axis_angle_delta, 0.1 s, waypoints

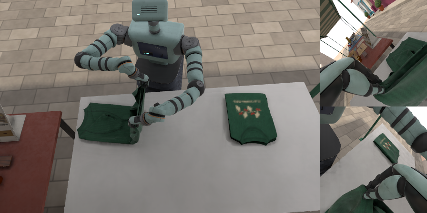R 373 18 277, 2 -15 -99, -21 97 -15, 0, tips 14 32 106, 19 44 106, 1 43 106. L 629 62 278, 3 -14 -99, -22 97 -14, 1, tips 14 -30 106, 19 -43 106, 5 -43 107. Base. Camera 1029 348 1284, -47 -17 -87, -28 96 -4

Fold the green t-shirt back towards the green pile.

right position: -1.1 6.3 -3.8; rotation: 0.15 -0.26 -0.95 1.9; gripper: 0.0; thumb: 0.1 2.9 -1.2; index: -0.3 -1.8 -0.8; middle: 0.3 -0.8 -0.5
left position: -1.1 6.1 -3.9; rotation: -0.05 -0.06 -1.00 2.7; gripper: 0.0; thumb: 0.2 -2.9 -1.2; index: -0.3 1.8 -0.8; middle: 0.0 0.9 -0.5
base: 0.0 -0.1 0.0
